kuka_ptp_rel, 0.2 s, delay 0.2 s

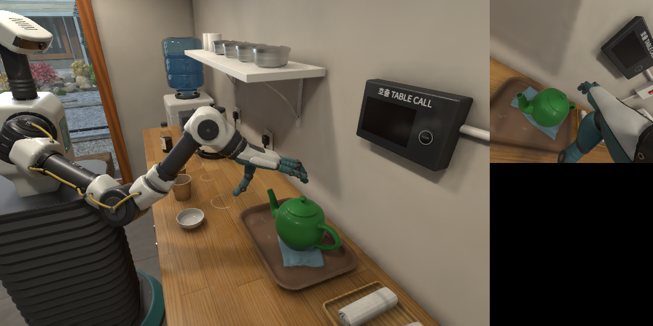R joints 59 36 82 22 -90 1, 610 -514 196, 16 -12 -98, 96 -22 18, 96, tips 14 -36 106, 21 129 107, 4 130 108, -13 131 105, -31 125 83. Torso joints 282. Camera 357 -1011 555, 32 83 -46, 93 -36 -1

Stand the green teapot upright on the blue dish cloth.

PTP_REL {A1 -0.25, A2 0.24, A3 0.39, A4 0.25, A5 -0.12, A6 0.24}
